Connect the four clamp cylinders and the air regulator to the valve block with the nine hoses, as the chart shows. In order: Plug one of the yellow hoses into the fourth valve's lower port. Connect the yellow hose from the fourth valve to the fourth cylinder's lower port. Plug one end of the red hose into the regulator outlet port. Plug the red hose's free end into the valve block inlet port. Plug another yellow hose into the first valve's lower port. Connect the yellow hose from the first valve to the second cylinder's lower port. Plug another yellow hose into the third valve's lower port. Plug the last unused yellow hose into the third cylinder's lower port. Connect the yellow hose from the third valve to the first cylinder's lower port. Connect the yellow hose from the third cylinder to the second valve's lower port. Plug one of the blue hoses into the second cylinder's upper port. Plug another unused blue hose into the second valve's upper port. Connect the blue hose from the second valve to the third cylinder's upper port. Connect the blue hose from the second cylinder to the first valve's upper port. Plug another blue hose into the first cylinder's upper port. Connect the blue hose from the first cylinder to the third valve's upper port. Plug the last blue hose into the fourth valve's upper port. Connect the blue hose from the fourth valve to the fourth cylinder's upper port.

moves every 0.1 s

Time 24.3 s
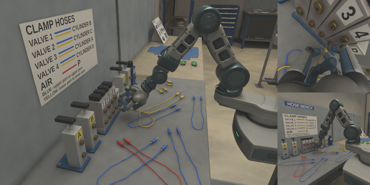C528 R483642469437576515522500597002t500489659i526500659m500511657r523500599e565534454

hold
hold
R496499502
R494499502
R493499502
R492499503
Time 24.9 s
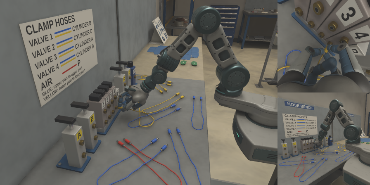C528 R482643469437576515522500597002t500490658i526500659m500511658r523500599e565534454

R491499503t500501499m500493497
R490498503m500488494
R489498504t500503497m500486492
R491500503t500506496m500486492
R491499503t500510495m500486492
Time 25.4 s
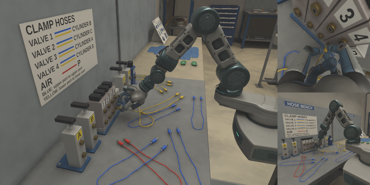C528 R481643469437577515522500597003t500487658i526500659m500509656r523500599e564535454

Rt500513494
hold
hold
R495498502
R499498501
R501499500
